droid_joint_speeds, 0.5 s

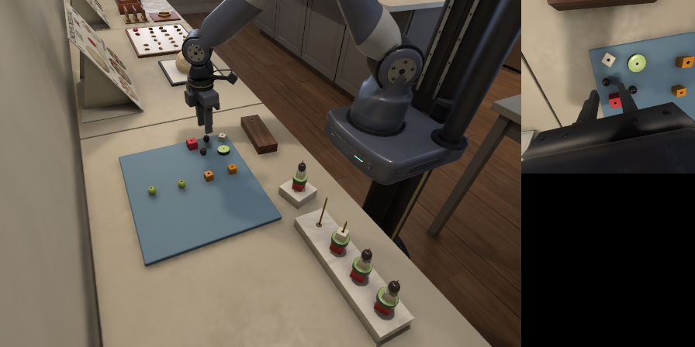R joints 26 49 83 0 48 -34, 497 -213 73, 0 1 -100, -14 99 1, 36. Torso joints 530. Base. Camera 714 554 590, -35 -66 -66, -90 43 5

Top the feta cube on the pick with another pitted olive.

[0.01, 0.17, -0.02, 0.00, -0.15, -0.01, 0.67, 0.000, 0.000, 0.000, 0.000]
